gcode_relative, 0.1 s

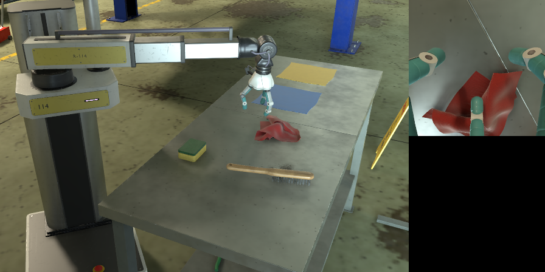R 216 734 56, -10 -3 -99, 28 96 -5, 83, tips 0 -50 147, 43 25 147, -43 25 146. Camera 1637 34 792, -83 28 -48, 32 95 0

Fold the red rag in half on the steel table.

G91 G1 X8.1 Y2.0 Z-0.2 A-0.1 B-0.2 C-3.5 S85.2
